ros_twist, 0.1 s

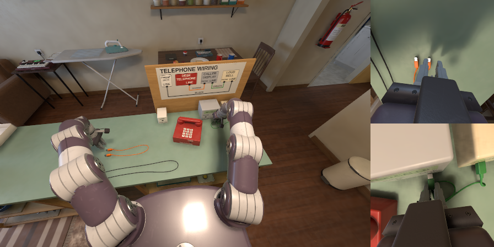R 643 -344 39, 41 -1 -91, -2 -100 0, 14. L 506 471 58, 0 0 -100, 100 -7 0, 22. Base. Camera 21 -10 778, 64 -9 -77, -14 -99 0

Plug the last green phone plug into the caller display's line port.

right_twist: {linear: {x: 0.034, y: -0.006, z: 0.001}, angular: {x: 0.00, y: 0.00, z: 0.00}}
right_gripper: {position: 0.000}
left_twist: {linear: {x: 0.000, y: 0.000, z: 0.000}, angular: {x: 0.00, y: 0.00, z: 0.00}}
left_gripper: {position: 0.022}
cmd_vel: {linear: {x: 0.000, y: 0.000}, angular: {z: 0.00}}
